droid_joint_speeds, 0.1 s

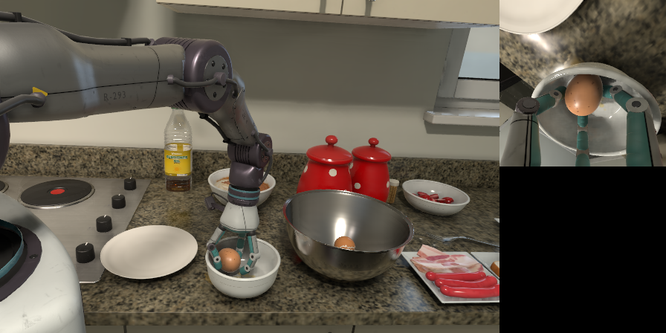R joints -13 82 55 54 44, 485 100 41, -17 -4 -98, 85 -51 -13, 45, tips 0 -29 123, 28 16 123, -22 13 122. Torso joints 855. Camera 55 -292 458, 71 61 -35, 66 -75 6

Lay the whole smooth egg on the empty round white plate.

[0.00, -0.43, 0.34, 0.10, 0.00, 0.75, 0.000, 0.000, 0.000, 0.000, 0.000, 0.000, 0.000, 0.000, 0.000, 0.000]
